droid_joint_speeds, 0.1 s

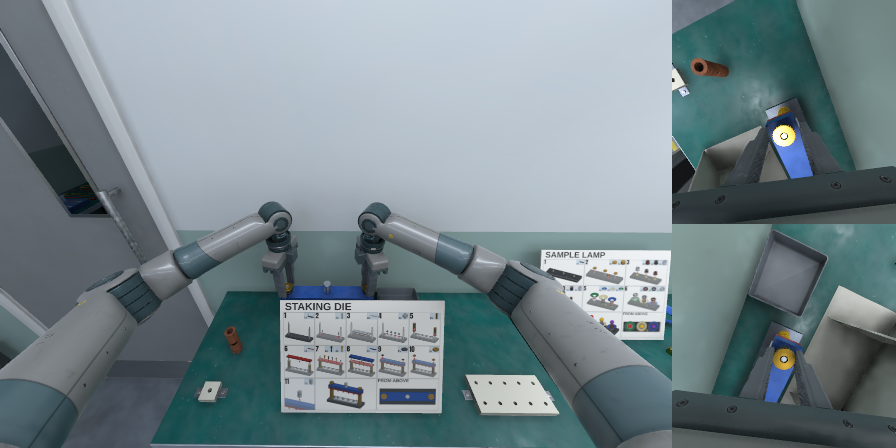R joints 69 23 -69 88 -111 101 135, 653 -106 977, 0 0 -100, -97 -25 0, 32. L joints 68 27 -67 89 69 -101 -51, 659 152 978, 0 0 -100, 96 -28 0, 50. Torso joints 808. Base. Camera 146 -1 1553, 84 -1 -55, -1 -100 0

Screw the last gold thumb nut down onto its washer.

[0.00, 0.00, 0.00, 0.00, 0.00, 0.00, 0.00, 0.64, 0.00, 0.00, 0.00, 0.00, 0.00, 0.00, 0.00, 0.61, 0.000, 0.000, 0.000, 0.00]
